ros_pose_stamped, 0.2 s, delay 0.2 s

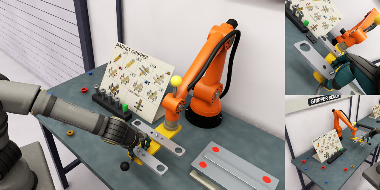R 467 -149 152, 0 0 -100, 96 27 0, 38, tips 12 13 104, 18 63 105, 3 65 105. Base. Camera 204 -597 782, 42 68 -60, 86 -52 1
pose: {position: {x: 0.4668, y: -0.1491, z: 0.1521}, orientation: {x: 0.605, y: 0.796, z: 0.001, w: 0.002}}
gripper: {position: 0.0385}
thumb: {thumb_x: 0.0125, thumb_y: 0.0130, thumb_z: 0.1043}
index: {index_x: 0.0178, index_y: 0.0634, index_z: 0.1053}
middle: {middle_x: 0.0031, middle_y: 0.0646, middle_z: 0.1052}
base: {forward: 0.0000, left: 0.0000, turn_left: 0.000}

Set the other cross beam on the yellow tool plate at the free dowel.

pose: {position: {x: 0.4670, y: -0.1491, z: 0.1511}, orientation: {x: 0.605, y: 0.796, z: 0.000, w: 0.001}}
gripper: {position: 0.0521}
thumb: {thumb_x: 0.0125, thumb_y: 0.0085, thumb_z: 0.1043}
index: {index_x: 0.0178, index_y: 0.0737, index_z: 0.1054}
middle: {middle_x: 0.0040, middle_y: 0.0729, middle_z: 0.1052}
base: {forward: -0.0002, left: 0.0000, turn_left: 0.000}
